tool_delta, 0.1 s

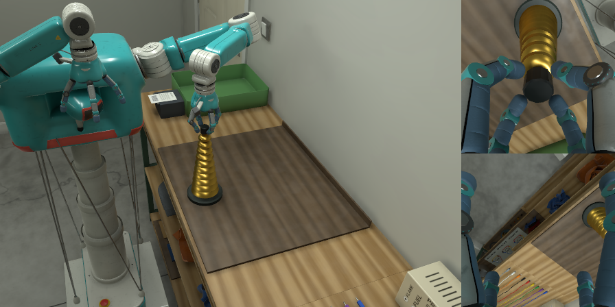R -332 548 937, 0 100 0, 94 0 35, 126, tips 0 -73 123, 72 0 123, 0 72 123, -72 0 123. L -55 711 1094, 0 100 0, -85 0 -53, 36, tips 0 25 124, 25 0 123, 0 -25 123, -25 0 123. Base. Camera 998, 2 60 80, 100 -3 0

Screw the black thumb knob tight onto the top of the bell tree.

R500500500t500500500m500500500 L500500500500500448500t500499500i501500500m500500500r500500500
